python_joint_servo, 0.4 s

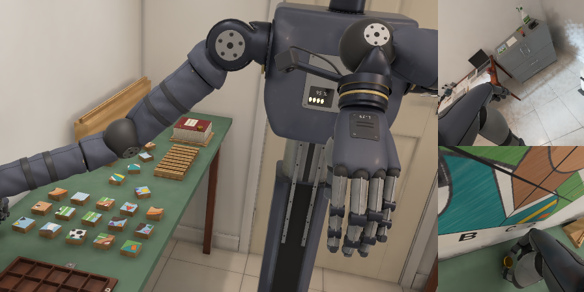R joints 10 42 34 44 -11 -83 98, 231 -770 795, -1 0 -100, -80 -59 1, 9, tips 15 29 124, 15 62 125, 7 43 73, -9 40 65, -21 39 59. L joints 99 16 -85 106 64 -94 88, 508 -29 1182, 0 0 -100, -100 0 0, 96, tips 15 12 123, 21 -106 124, 4 -106 125, -13 -107 122, -28 -104 102. Torso joints 794. Base. Camera 964 -131 1470, -90 -10 -42, -15 98 8
right.servo_j([0.172, 0.728, 0.599, 0.764, -0.187, -1.451, 1.704])
right.gripper.move(0.009)
right.move_thumb(0.015, 0.029, 0.124)
right.move_index(0.015, 0.062, 0.125)
right.move_middle(0.007, 0.043, 0.073)
right.move_ring(-0.009, 0.040, 0.065)
right.move_little(-0.021, 0.039, 0.059)
left.servo_j([1.734, 0.274, -1.486, 1.845, 1.110, -1.644, 1.534])
left.gripper.move(0.096)
left.move_thumb(0.015, 0.012, 0.123)
left.move_index(0.021, -0.106, 0.124)
left.move_middle(0.004, -0.106, 0.125)
left.move_ring(-0.013, -0.107, 0.122)
left.move_little(-0.028, -0.104, 0.102)
torso.move(0.794)
base.move(0.000, 0.000, 0.000)

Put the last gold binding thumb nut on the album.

right.servo_j([0.153, 0.728, 0.612, 0.814, -0.179, -1.487, 1.691])
right.gripper.move(0.000)
right.move_thumb(0.016, 0.041, 0.122)
right.move_index(0.017, 0.051, 0.122)
right.move_middle(0.007, 0.043, 0.069)
right.move_ring(-0.009, 0.040, 0.061)
right.move_little(-0.020, 0.039, 0.054)
left.servo_j([1.734, 0.275, -1.485, 1.847, 1.110, -1.645, 1.535])
